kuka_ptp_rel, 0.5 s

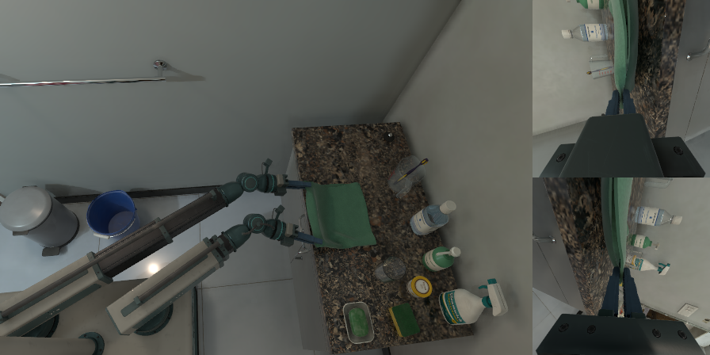R joints 58 6 5 -65 -50 158, 205 -738 952, -26 -91 -33, 0 -34 94, 6. L joints -62 187 185 53 -33 -148, 419 -736 952, 2 -94 -33, 0 33 -94, 6. Torso joints 542. Camera -75 -442 2075, 43 -12 -90, -11 -99 7

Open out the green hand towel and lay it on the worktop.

R: PTP_REL {A1 -0.23, A2 -0.1, A3 -0.1, A4 -4.61, A5 0.77, A6 3.79}
R: GRIP(4.8)
L: PTP_REL {A1 0.16, A2 -1.2, A3 -1.2, A4 6.45, A5 1.58, A6 -5.22}
L: GRIP(4.6)
